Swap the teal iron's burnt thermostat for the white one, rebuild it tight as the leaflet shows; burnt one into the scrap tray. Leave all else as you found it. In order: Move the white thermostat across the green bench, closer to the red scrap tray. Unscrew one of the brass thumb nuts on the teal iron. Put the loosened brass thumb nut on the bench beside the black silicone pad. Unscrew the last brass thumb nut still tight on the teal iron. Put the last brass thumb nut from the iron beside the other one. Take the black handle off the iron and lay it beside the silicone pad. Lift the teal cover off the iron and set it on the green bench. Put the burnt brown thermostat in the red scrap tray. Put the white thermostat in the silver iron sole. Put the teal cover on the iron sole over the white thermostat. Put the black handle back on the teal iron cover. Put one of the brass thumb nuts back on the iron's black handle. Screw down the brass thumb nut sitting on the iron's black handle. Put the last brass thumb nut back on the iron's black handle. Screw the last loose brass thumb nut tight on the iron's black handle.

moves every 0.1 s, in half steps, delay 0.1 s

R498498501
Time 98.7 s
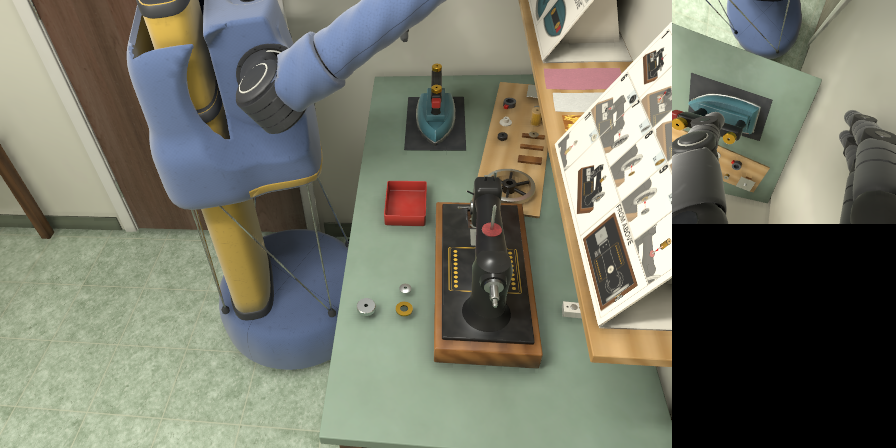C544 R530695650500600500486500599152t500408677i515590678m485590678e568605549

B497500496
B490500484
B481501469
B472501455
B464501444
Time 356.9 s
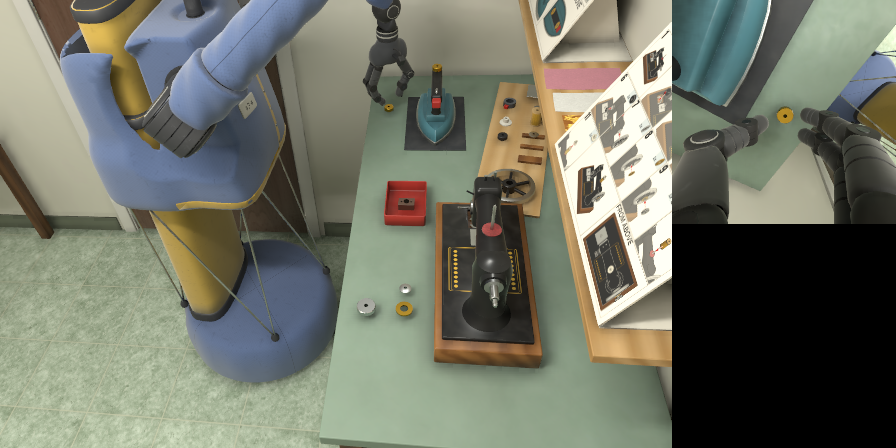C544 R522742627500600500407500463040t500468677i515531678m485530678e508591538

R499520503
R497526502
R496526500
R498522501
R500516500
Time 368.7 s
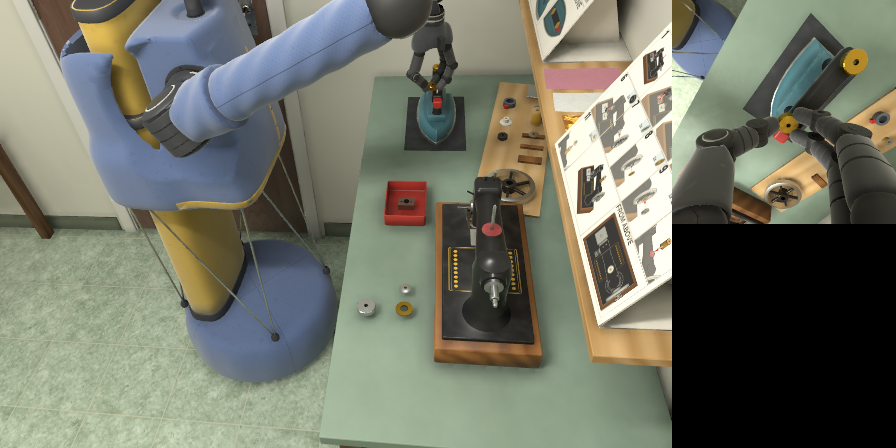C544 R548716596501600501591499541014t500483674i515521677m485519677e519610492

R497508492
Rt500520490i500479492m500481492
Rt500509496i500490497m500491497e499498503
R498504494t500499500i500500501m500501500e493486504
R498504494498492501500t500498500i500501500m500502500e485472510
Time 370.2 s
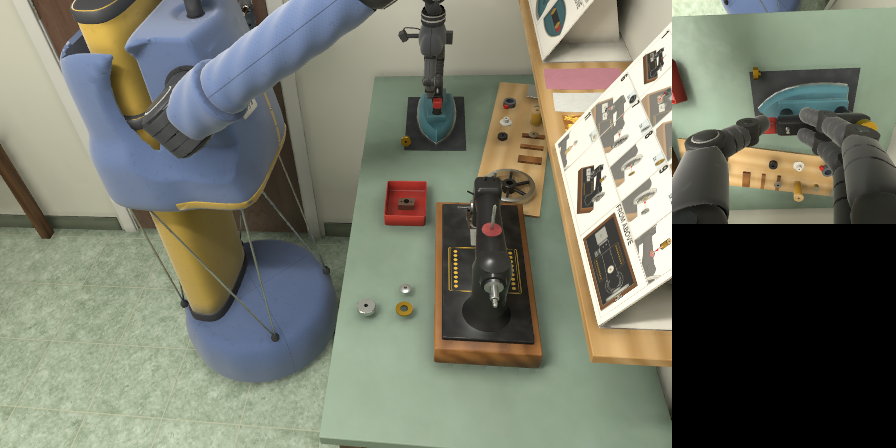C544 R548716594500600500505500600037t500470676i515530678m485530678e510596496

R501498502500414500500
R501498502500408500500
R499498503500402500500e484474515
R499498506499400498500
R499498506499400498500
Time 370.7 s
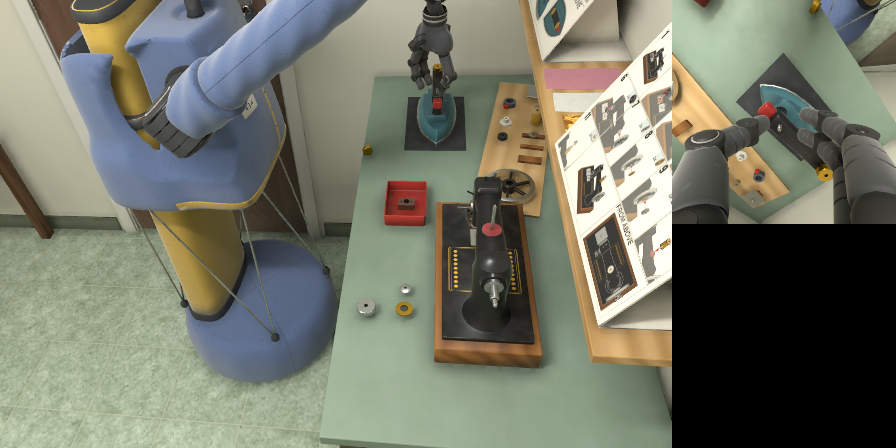C544 R549716594499600500427499568037t500470676i515530678m485530678e506590500

R500498504500400500500e479474518
R500498504500402500500
R500496504502400499500e478472521
R498498504502400499500
R498498504500402500500e477474524
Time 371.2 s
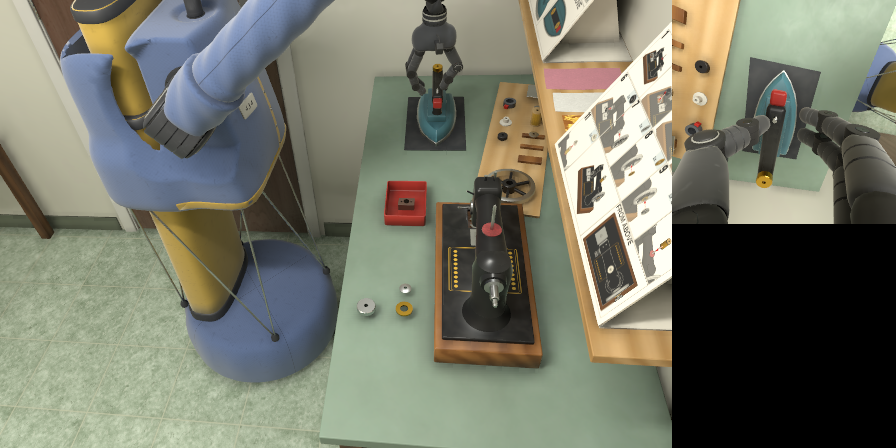C544 R550716595500600500402500481037t500470676i515530678m485530678e500582506

R498498504500400500500
R499496506500398500500e475472528
R498496504500396500500
R497498502500394500500
R496498500502396499500e472474527
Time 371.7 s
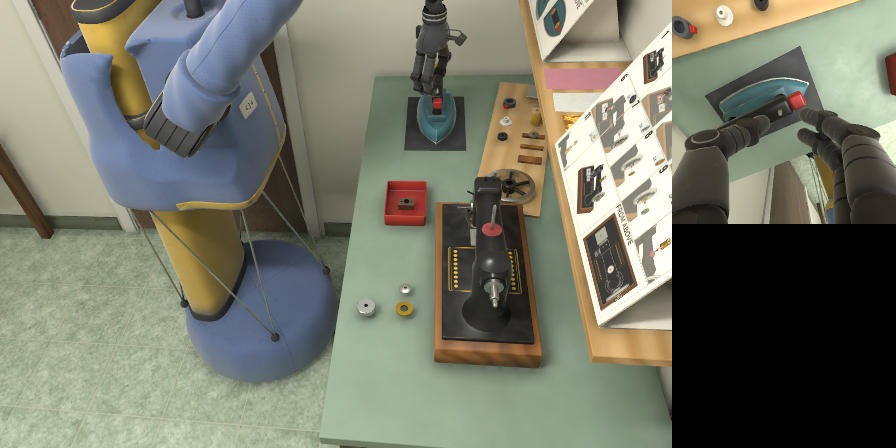C544 R549716596500600499459499409037t500470676i515530678m485530678e492574514

R496500500502398499500
R494500502500396500500
R496500500500396500500e473480536
R497500502500396500500
R497500502500396500500
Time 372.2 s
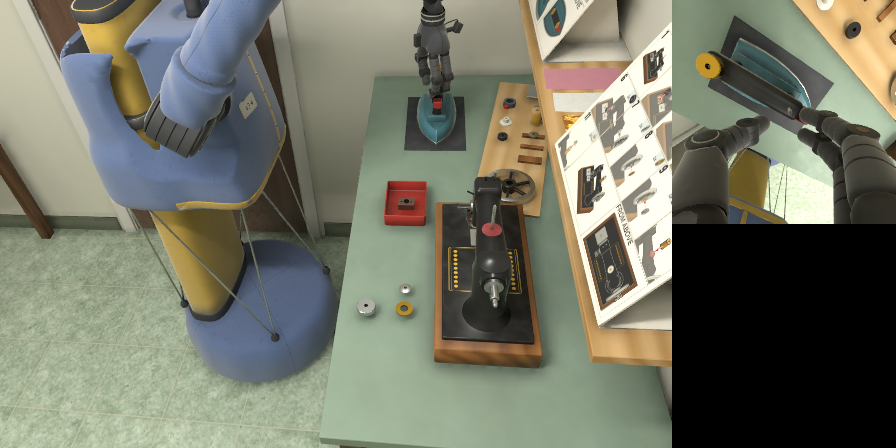C544 R549716595500600500551500414037t500470676i515530678m485530678e484567523

R497500499500396500500
R497500499500406500500
R498500501500444500500
R498500501500482500500e507504496
hold
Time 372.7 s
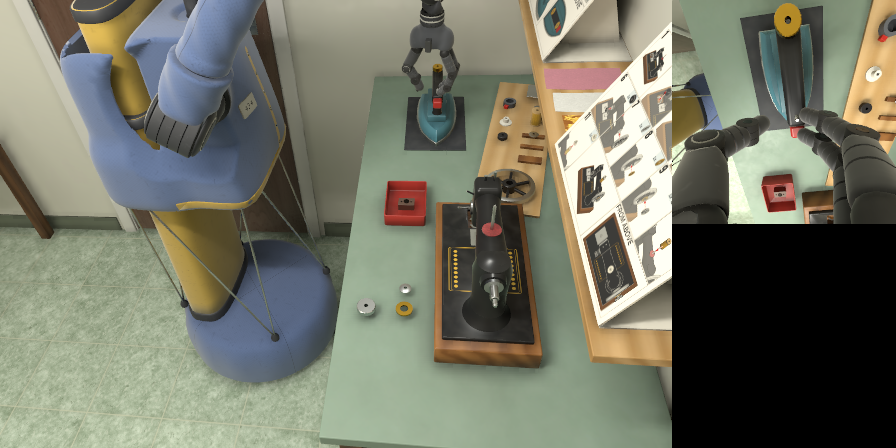C544 R548717595500600500596500471037t500470676i515530678m485530678e480564529

hold
R499498503500500500500
R498498504
R497494502
R498480501500502500500e507504477
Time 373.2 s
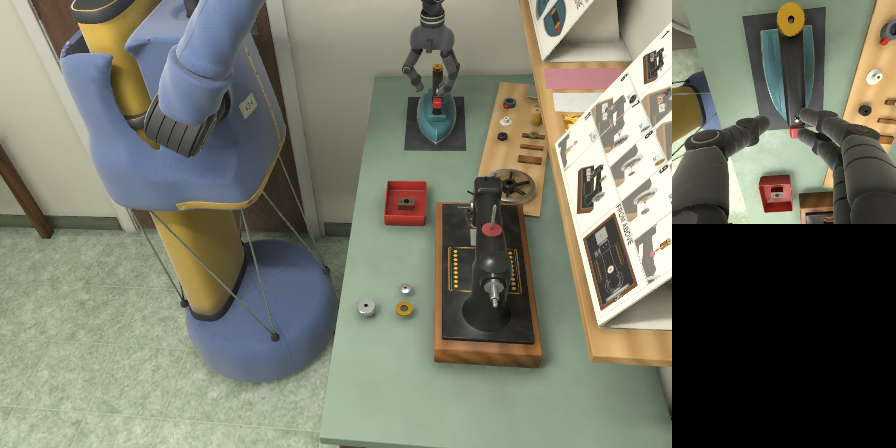C544 R548717595500600500596500472037t500470676i515529678m485530678e480565528

R498462501e507504462
R496444505500504500500e491492470
R489430512500504500500
R471422525500506500500
R452426540498508501500
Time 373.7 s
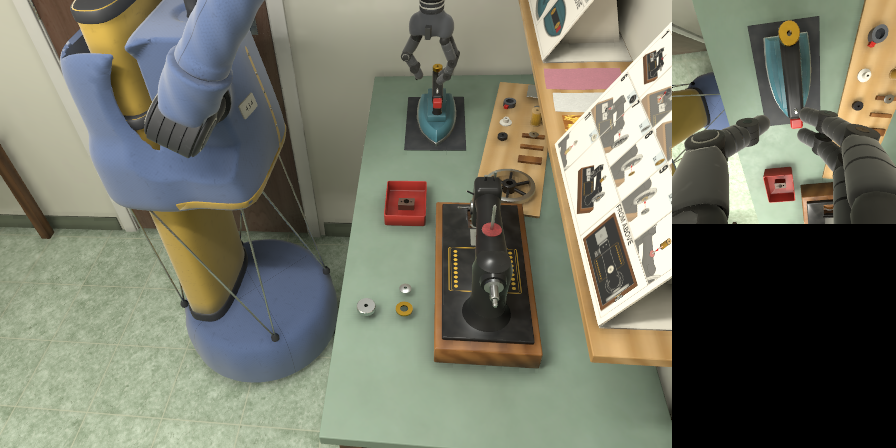C544 R547704597500600501595500469037t500470676i515530678m485530678e475561521

R436442555498508501500
R427464568500506500500
R423482573500506500500
R423494573
R429498564499504503500e494498528
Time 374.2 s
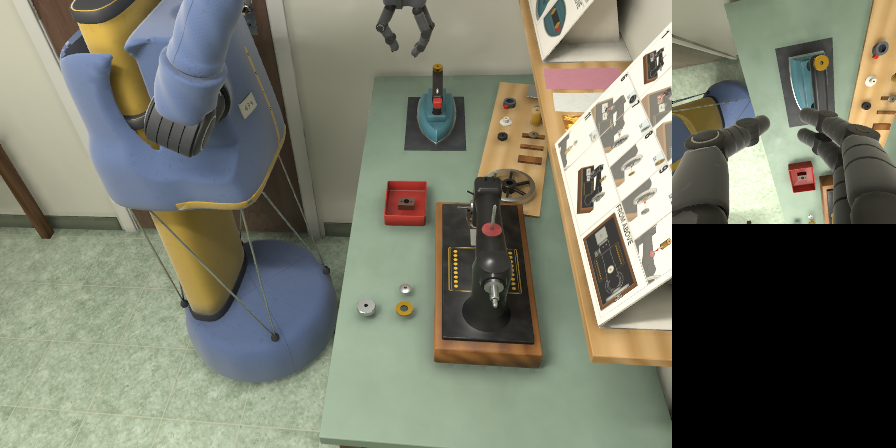C544 R528693612501600500593499463037t500470676i515530678m485530678e467557526

R438498556501504502500e494498525
R451496543501504502500
R463498531
R475500521501502502500
R485500514
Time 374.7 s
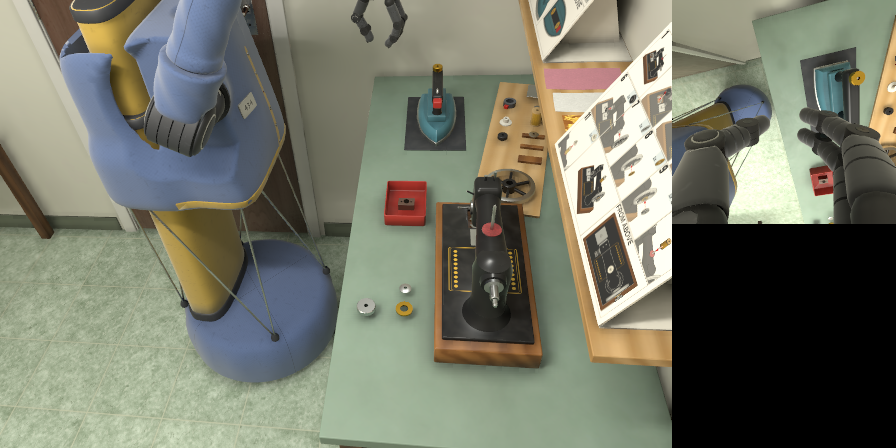C544 R515693624500600500592500460037t500470676i515529678m485530678e466556531

R489498509
R492498505500500500500
R493498504
hold
hold
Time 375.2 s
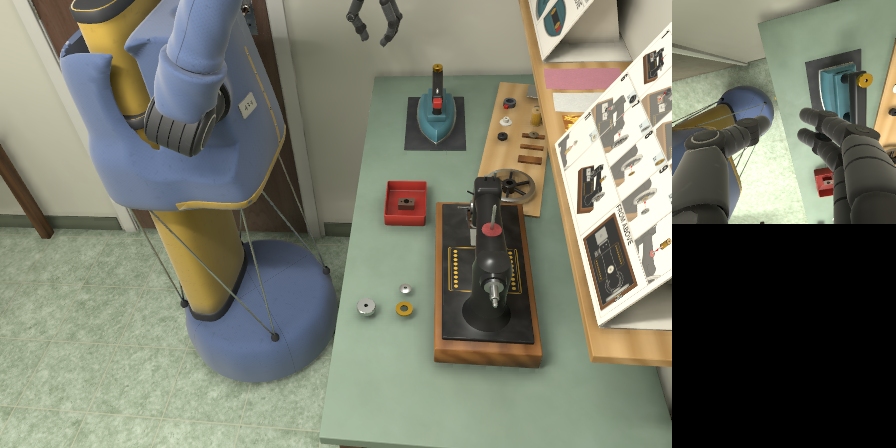C544 R513693626500600500591500460037t500470676i515529678m485530678e466556531

hold
B497500500
B490498500
B480497500
B470495500
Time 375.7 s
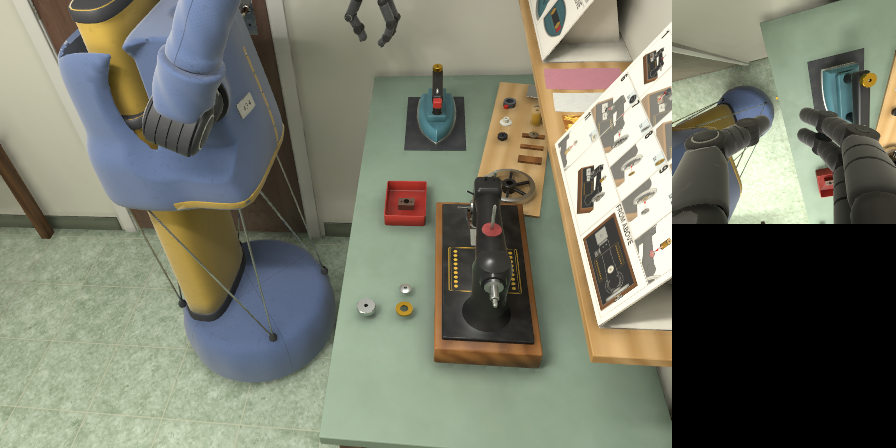C544 R509693626500600500591500460037t500470676i515530678m485530678e461556532

R492496503 B461494500
B453492500
B446491499
B440490499
B436490500
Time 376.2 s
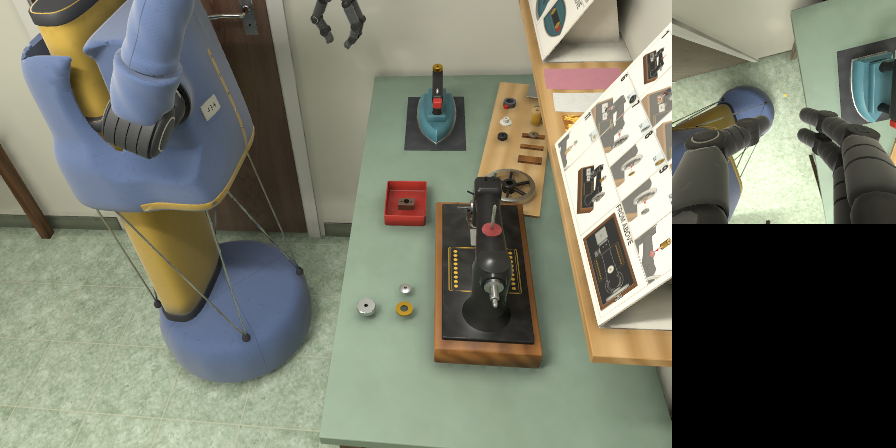C544 R482693627500600500591500459037t500470676i515529678m485530678e434556533

B433489500
B432489499
B432489499
B435490500
B439490500
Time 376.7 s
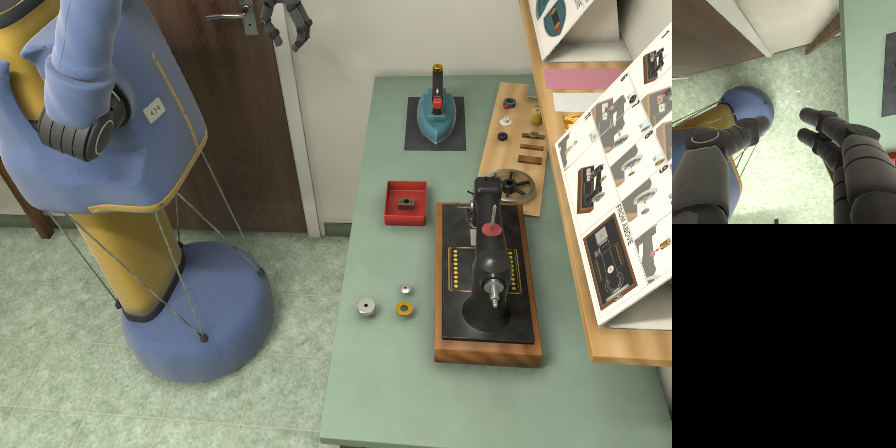C544 R446693629500600500591500459037t500470676i515529678m485530678e398556535

B445491499
B451492499
B459494500
B467495500
B478496500
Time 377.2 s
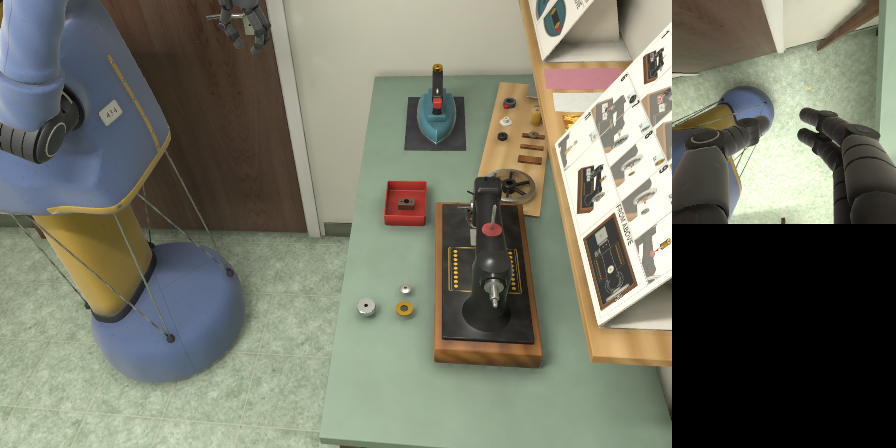C544 R421693630500600500591500459037t500470676i515529678m485530678e374556536

B488498500
hold
hold
hold
hold
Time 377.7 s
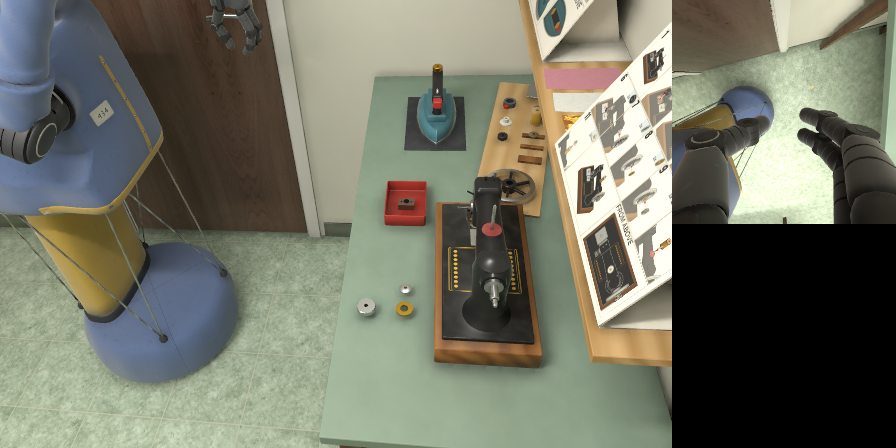C544 R419693630500600500591500459037t500470676i515529678m485530678e371556536

hold
hold
hold
hold
R498502501
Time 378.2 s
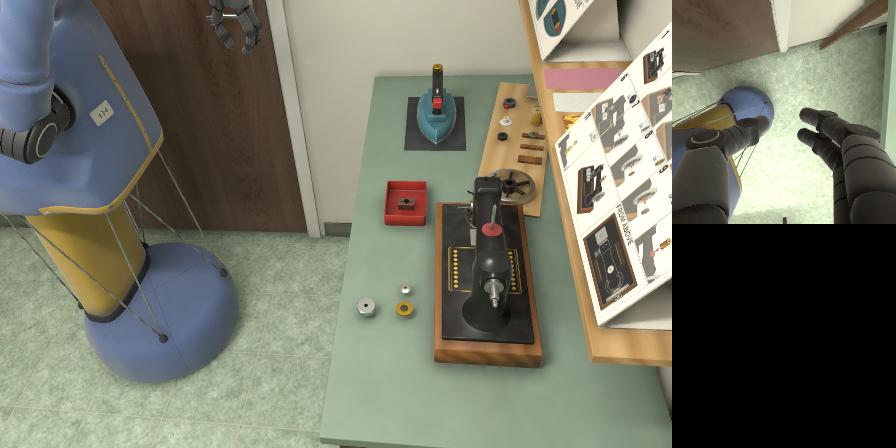C544 R418693630500600500591500459037t500470676i515529678m485530678e371556536

R497508502e503510501
R497514502e500518500
R498520501e500526500
R498526501e502530499
R498534501e503538501
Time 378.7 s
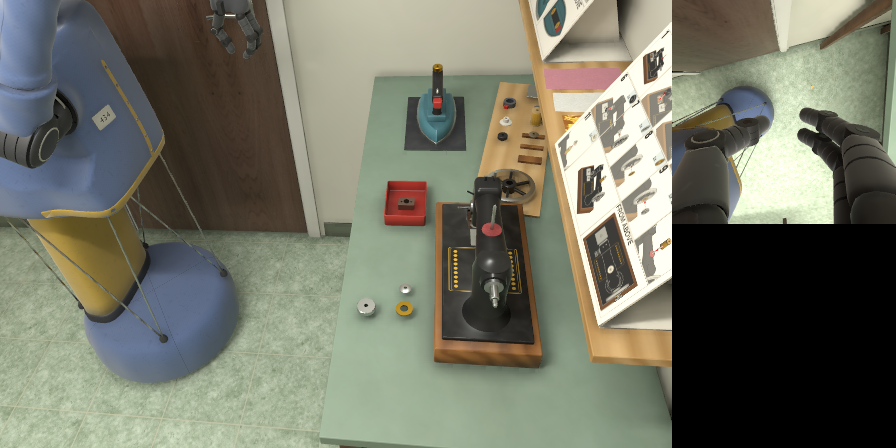C544 R418698630500600500591500459037t500470676i515529678m485530678e371561536

R499540503e503542501
R499544503e506546501
R498550501e508546502
R498548501e506546501
R498542501e503544501
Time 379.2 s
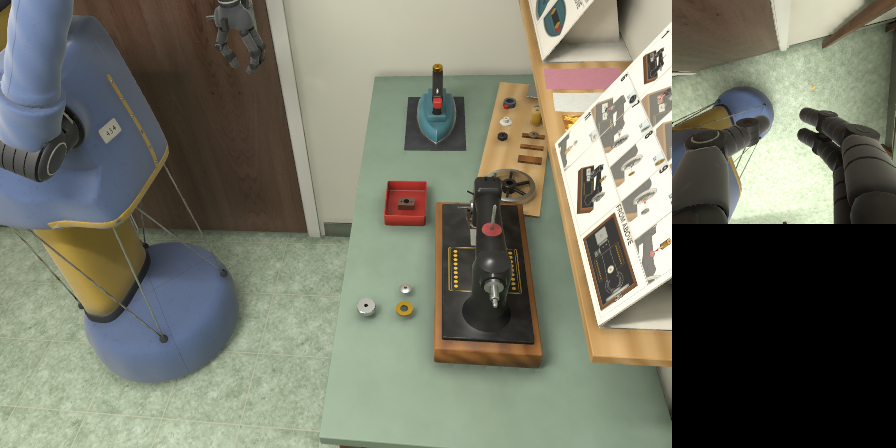C544 R418711630500600500591500459037t500470676i515529678m485530678e372573536

R497538502e502542499
R497538502e502542499
R499540503e502544499
R501542502e503546501
R498544501e503546501
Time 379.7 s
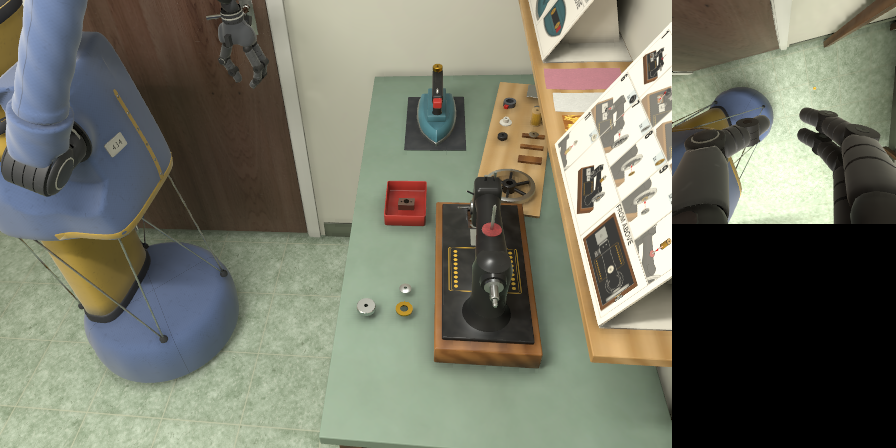C544 R418722630500600500591500459037t500470676i515529678m485530678e371584536

R498540501e502544499
R498540501e502544499
R498542501e503544501
R498542501e503544501
R498540501e502542499
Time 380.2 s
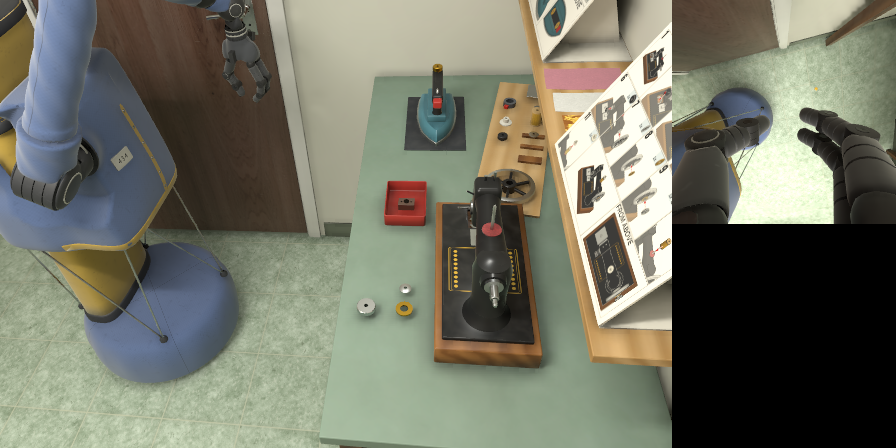C544 R418734630500600500591500459037t500470676i515529678m485530678e372596536

R498538501e502542499
R498538501e502542499
R499542503e503544501
R499540503e503544501
R498538501e502542499
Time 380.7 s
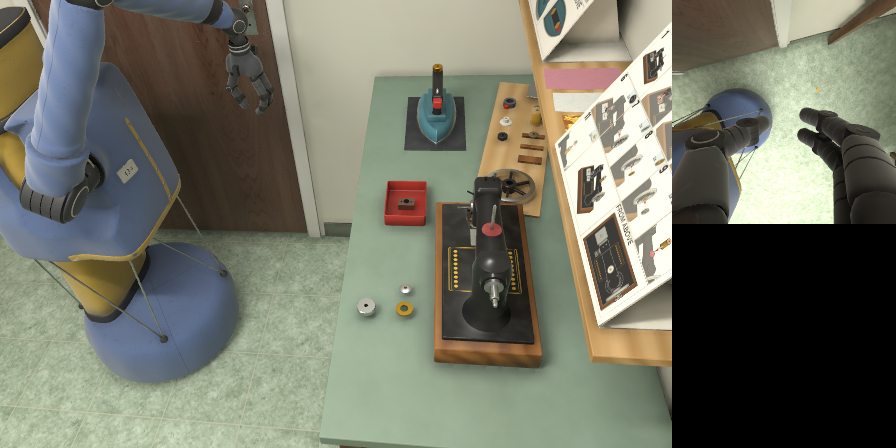C544 R418745630500600500591500459037t500470676i515529678m485530678e372607536

R498538501e502540499
R498540501e503542501
R498542501e503542501
R498540501e503542501
R498538501e502542499
